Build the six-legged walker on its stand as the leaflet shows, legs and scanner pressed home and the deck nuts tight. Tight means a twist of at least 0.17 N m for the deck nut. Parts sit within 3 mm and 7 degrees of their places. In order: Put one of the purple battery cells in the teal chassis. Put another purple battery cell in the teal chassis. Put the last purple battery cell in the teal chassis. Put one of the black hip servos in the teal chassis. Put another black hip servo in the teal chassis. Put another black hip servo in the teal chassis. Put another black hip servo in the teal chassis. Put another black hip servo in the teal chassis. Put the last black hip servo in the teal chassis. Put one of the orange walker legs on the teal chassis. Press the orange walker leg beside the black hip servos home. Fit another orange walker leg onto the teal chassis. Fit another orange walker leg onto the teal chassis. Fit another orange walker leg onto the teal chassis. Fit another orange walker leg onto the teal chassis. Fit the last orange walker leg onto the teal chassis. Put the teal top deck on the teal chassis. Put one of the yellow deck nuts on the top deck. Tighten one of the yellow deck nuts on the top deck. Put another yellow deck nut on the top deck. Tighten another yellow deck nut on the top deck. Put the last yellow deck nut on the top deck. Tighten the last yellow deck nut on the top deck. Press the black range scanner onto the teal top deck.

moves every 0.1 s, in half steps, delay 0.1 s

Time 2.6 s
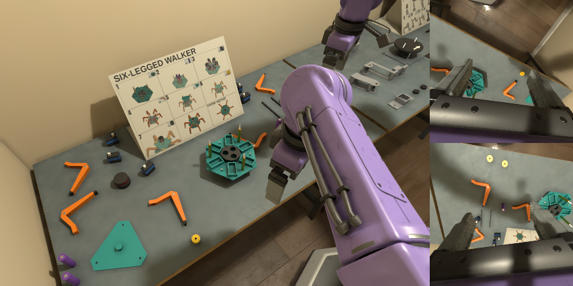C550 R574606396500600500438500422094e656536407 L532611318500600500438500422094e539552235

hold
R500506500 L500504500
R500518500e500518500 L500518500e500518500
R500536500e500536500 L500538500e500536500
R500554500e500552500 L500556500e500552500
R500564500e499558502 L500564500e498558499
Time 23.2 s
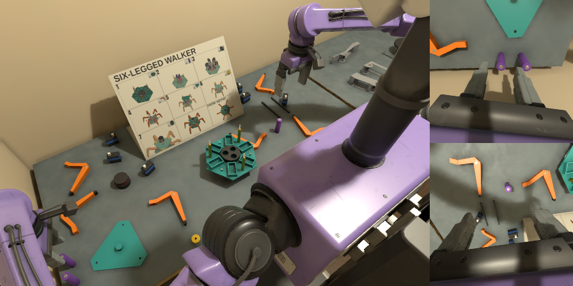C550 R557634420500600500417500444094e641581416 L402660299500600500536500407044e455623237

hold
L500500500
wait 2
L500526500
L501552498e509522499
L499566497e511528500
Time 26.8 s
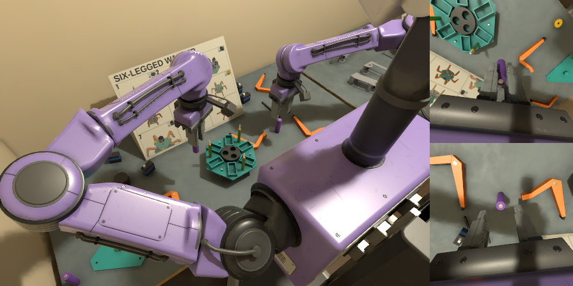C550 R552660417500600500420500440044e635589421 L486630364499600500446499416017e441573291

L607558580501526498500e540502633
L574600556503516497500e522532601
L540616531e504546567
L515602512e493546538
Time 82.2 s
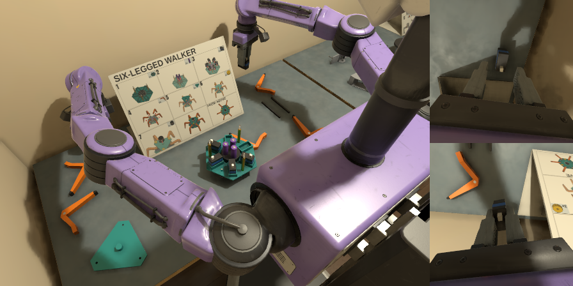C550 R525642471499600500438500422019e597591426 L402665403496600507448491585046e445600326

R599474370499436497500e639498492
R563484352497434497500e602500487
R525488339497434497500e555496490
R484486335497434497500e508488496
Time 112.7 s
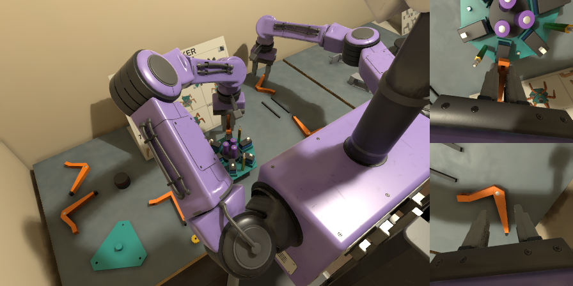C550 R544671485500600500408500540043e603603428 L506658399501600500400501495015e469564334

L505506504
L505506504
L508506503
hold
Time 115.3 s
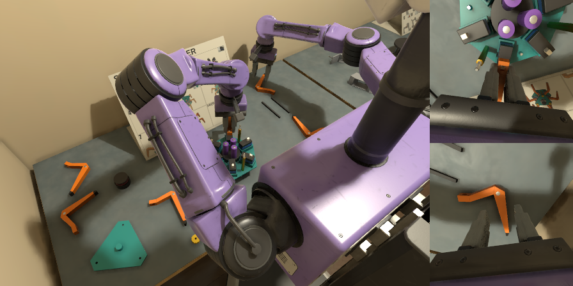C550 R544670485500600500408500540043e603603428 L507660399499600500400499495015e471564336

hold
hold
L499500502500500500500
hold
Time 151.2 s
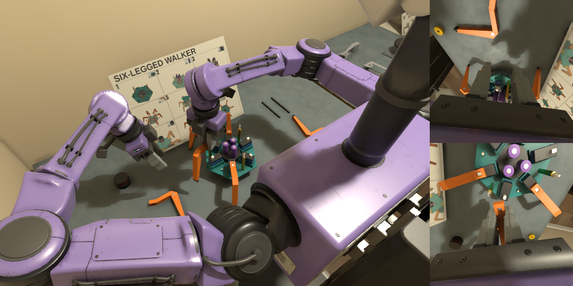C550 R491645369500600500580500441015e562601412 L456648358532595502471508596036e438582274

R501554496500548500500e503514503 L459492502
R501544498e501522503 L485496501498500518500
hold
hold
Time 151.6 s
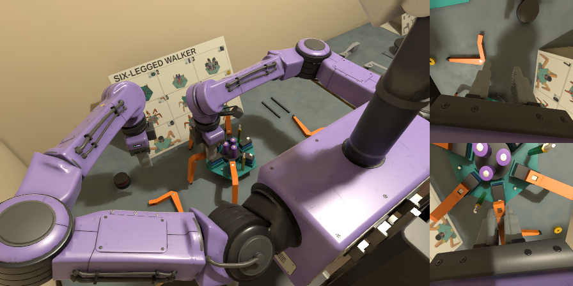C550 R491655368500600500554500416015e563602412 L447647359501600500471500596036e440577276

hold
hold
R500500500 L500500500
hold
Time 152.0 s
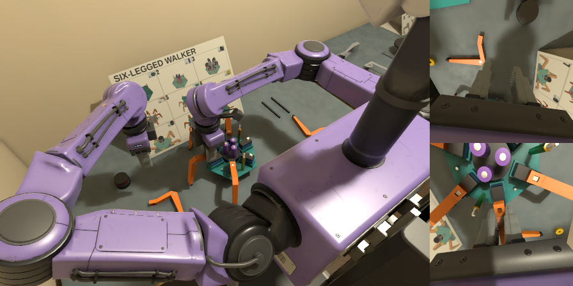C550 R491656368500600500554500416015e563603412 L447647359500600500470500596036e440577276

hold
R501504498
R501508498
R501512498
R500514500
R500514500
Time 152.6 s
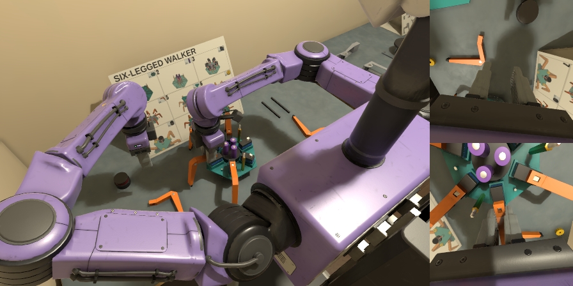C550 R491657368500600500554500416015e562604412 L447647359500600500470500596036e440577277

R500514500
R500512500
R500514500
R500516500
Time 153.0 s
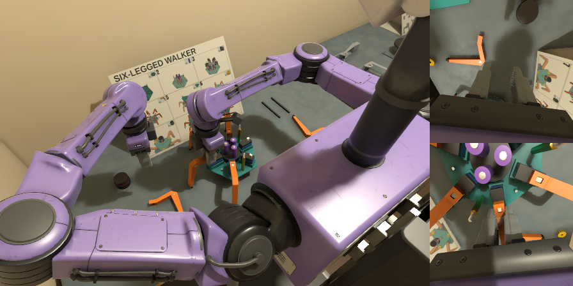C550 R491660368500600500554500416015e562605412 L447647359500600500470500596036e440577277

R500522500499500502500
R500526500
R500530500e505524504
R497500501500500500500
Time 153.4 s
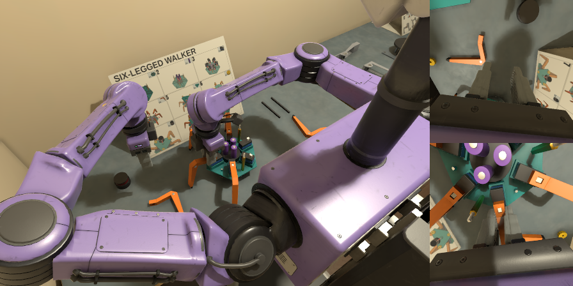C550 R491660368500600501555501416015e562605412 L448647358500600500470500596036e440576277

R499500502
hold
hold
R500500500500500500500
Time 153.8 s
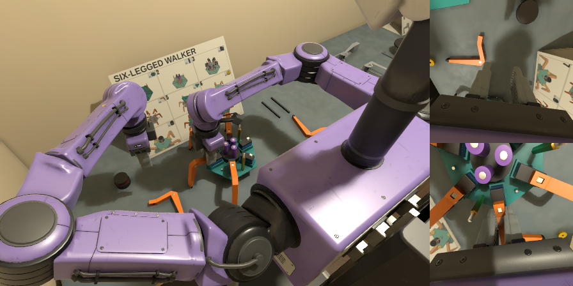C550 R491660368500600501555501416015e562605412 L447647359500600500470500596036e440577276

hold
R500502500498500499511 L499502502500508500508
L500508511500536500500
R501494498 L500514517500566500500
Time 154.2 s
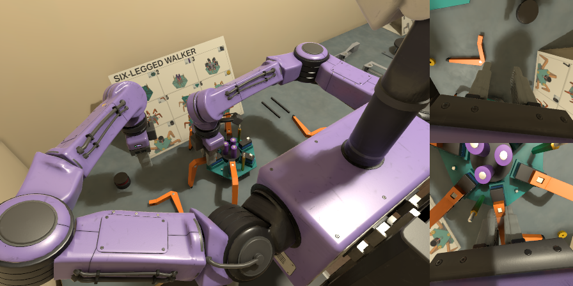C550 R491660368500600501555501416026e562605412 L447647359500600500471500596044e440577276

R502462501 L500518523500586500500
R503424503502500501500e503448499 L500520525500594500500
R512388513e517430506 L500522525500594500500
R529374527e533424514 L501522526500596500500
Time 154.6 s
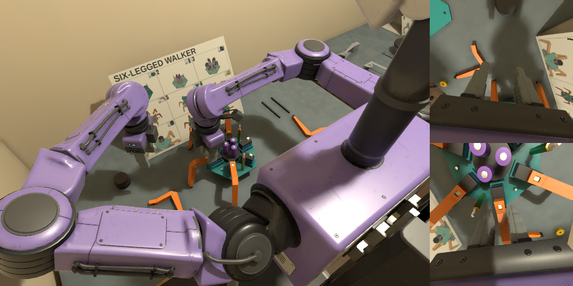C550 R491655368500600500555500416026e563601412 L447649362500600500516500599044e439579280

R558394559e568442537 L501522526500596500500
R584428587e598466554 L503520527501596498500
R602472608e622496564 L501520526501594498500
R610506615e635522562 L501518526503588499500
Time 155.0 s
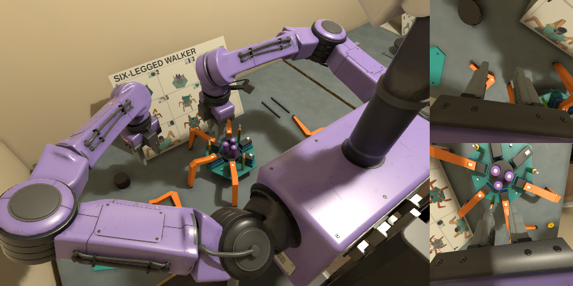C550 R499636376499600501555502416026e572591417 L447653366500600499567501574044e437582286

R614526617e639532551 L500512517502560501500
R614534617499500497500e641542539
R614536617e644540525
R614536617e642540512
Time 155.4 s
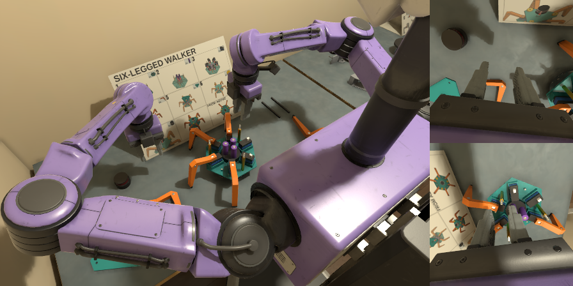C550 R518638396499600501555501416026e596595426 L447656370500600500591500542044e436585288

R612536616e636538499
R606534609e620538489
R592530594e599530484
R573524575e576522484
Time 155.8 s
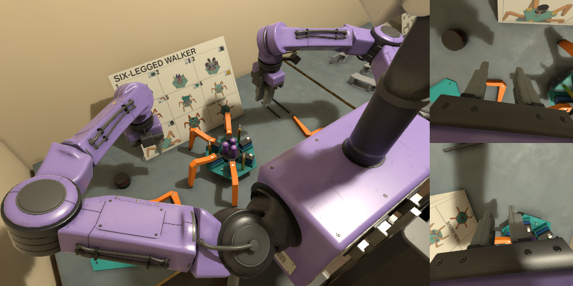C550 R537644416499600500555501416026e620602427 L447656370500600500591500542044e436584288

R543514545
R521508520
hold
hold
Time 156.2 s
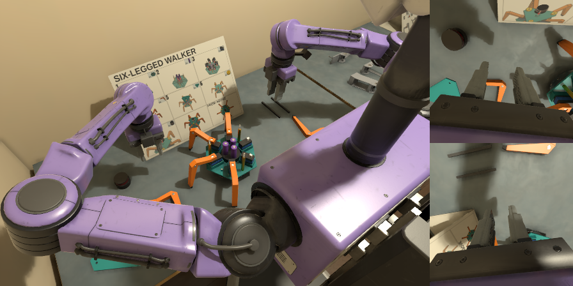C550 R547647425499600500555501416026e630605425 L447656370500600500591500542044e436584288

R500500500
B499500500
B490500500
B475500500
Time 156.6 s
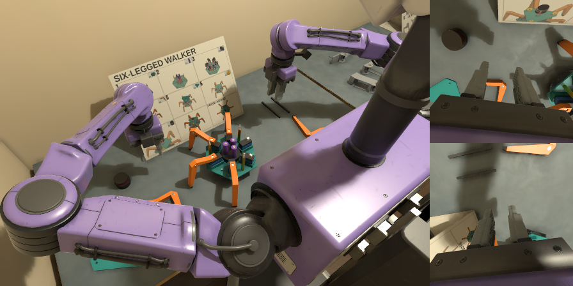C550 R547647425500600500555501416026e630605425 L447656370500600500591500542044e436584288

R504498495500500500500 B459500499
B449500498
B443500498
B443500498
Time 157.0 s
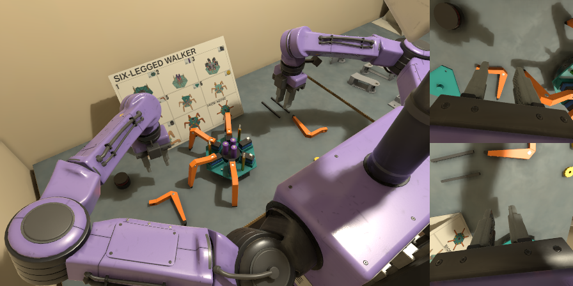C550 R555647413500600500555500416026e638605413 L455656358500600500591500542044e445584276

B450500499
B463500499
B478500500
hold
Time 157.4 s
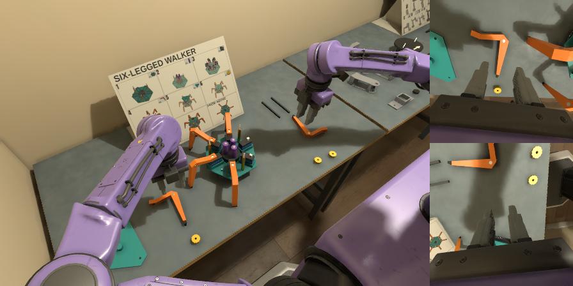C550 R567647396500600501554501416026e650605396 L467655340499600501591500541044e456584260

R495504507
hold
hold
hold
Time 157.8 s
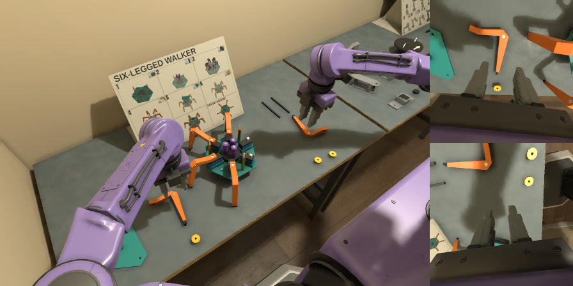C550 R568647395500600500554500416026e651605394 L468656340500600500591500541044e457584258

hold
hold
hold
L499536497
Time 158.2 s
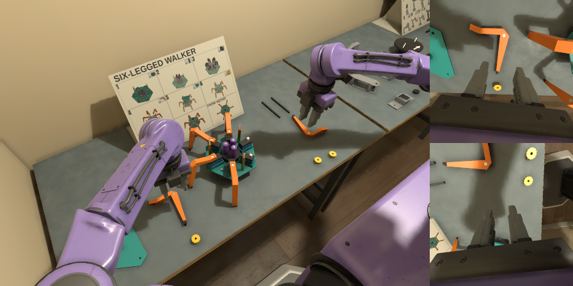C550 R568647395500600500554500416026e651605394 L468656339500600500591500541044e457584258

L499570496
L499588496
L498576499
L500548500
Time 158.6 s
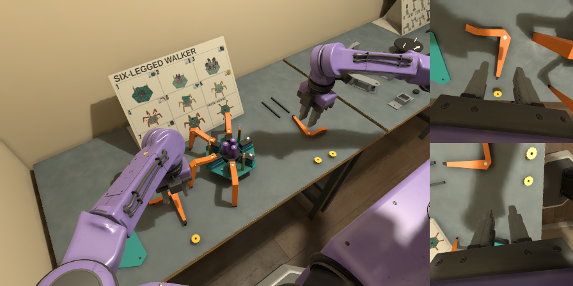C550 R568647395500600500554500416026e651605394 L468665339500600500591500542044e456587259

hold
hold
hold
hold
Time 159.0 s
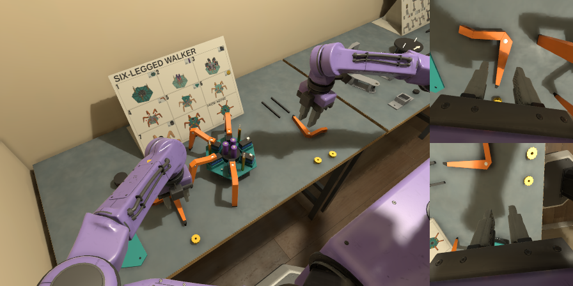C550 R568647395500600500554500416026e651605394 L468671339500600500591500541044e456589260

L500522500
L500544500
L500556500
L500548500e496526511
